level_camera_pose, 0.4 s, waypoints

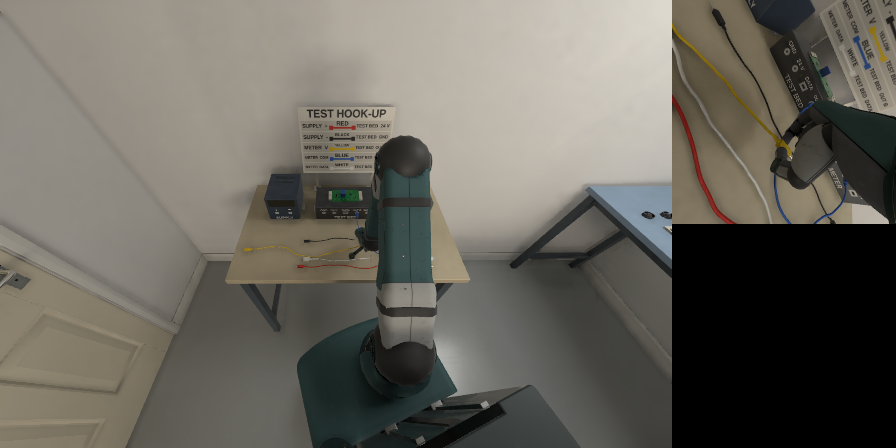R 120 794 553, 22 97 7, -29 0 96, 1, tips 17 35 107, 18 57 108, 7 44 63. Base. Head -20 50. Camera 840, 0 76 65, 100 0 0
R530699388522597507471500596001t500500500i500500500m500500500 B500500500 E500500

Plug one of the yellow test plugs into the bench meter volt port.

R530694388522597507471500596000t502516491i503486491
